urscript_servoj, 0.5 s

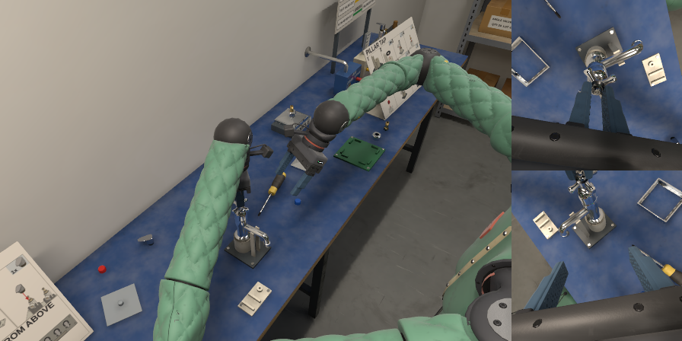R joints 84 44 -81 129 -105 64 -153, 633 7 218, 27 50 -82, 88 -48 -1, 80. L joints 71 39 -61 113 83 -111 -61, 703 132 211, -1 0 -100, -76 65 1, 15. Torso joints 645. Base. Camera 232 652 965, 45 -57 -68, -80 -60 -3
servoj([1.4697, 0.7610, -1.4138, 2.2532, -1.8394, 1.1257, -2.6762]) # right
rq_move(69) # right
servoj([1.2476, 0.6802, -1.0656, 1.9785, 1.4485, -1.9376, -1.0701]) # left
rq_move(221) # left
set_torso([0.645])
set_base([0.000, 0.000, 0.0000])

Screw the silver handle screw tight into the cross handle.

servoj([1.2128, 0.6641, -1.0198, 1.9795, 1.4276, -1.9721, -0.1454]) # left
set_base([0.000, 0.000, -0.0001])
